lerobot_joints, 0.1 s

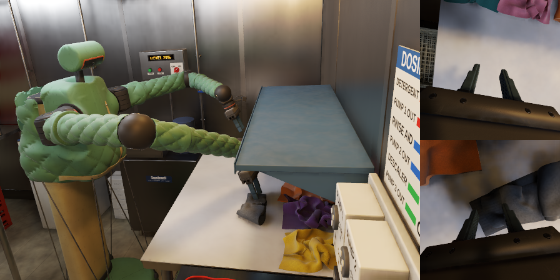R joints 100 26 -119 94 -105 63 -101, 882 -68 924, 34 -9 -94, -10 -99 6, 47. L joints 95 69 -95 122 70 -74 56, 732 359 1069, 43 -1 -91, 0 -100 0, 40. Torso joints 708. Base. Camera 1104 -1336 1646, -29 89 -34, 96 28 -8
{"right_j1.pos": 100.0, "right_j2.pos": 25.6, "right_j3.pos": -118.5, "right_j4.pos": 93.6, "right_j5.pos": -105.0, "right_j6.pos": 63.0, "right_j7.pos": -100.9, "right_grip.pos": 43, "left_j1.pos": 94.6, "left_j2.pos": 68.7, "left_j3.pos": -94.5, "left_j4.pos": 121.6, "left_j5.pos": 70.3, "left_j6.pos": -73.7, "left_j7.pos": 55.9, "left_grip.pos": 37, "t1.pos": 708.4, "forward.pos": 0.0, "left.pos": 0.0, "turn_left.pos": 0.0}

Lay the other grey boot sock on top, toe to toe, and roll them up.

{"right_j1.pos": 99.8, "right_j2.pos": 25.5, "right_j3.pos": -118.6, "right_j4.pos": 93.4, "right_j5.pos": -105.1, "right_j6.pos": 62.8, "right_j7.pos": -101.0, "right_grip.pos": 43, "left_j1.pos": 94.6, "left_j2.pos": 68.7, "left_j3.pos": -94.5, "left_j4.pos": 121.6, "left_j5.pos": 70.3, "left_j6.pos": -73.7, "left_j7.pos": 55.9, "left_grip.pos": 37, "t1.pos": 708.4, "forward.pos": -0.2, "left.pos": 0.0, "turn_left.pos": 0.0}
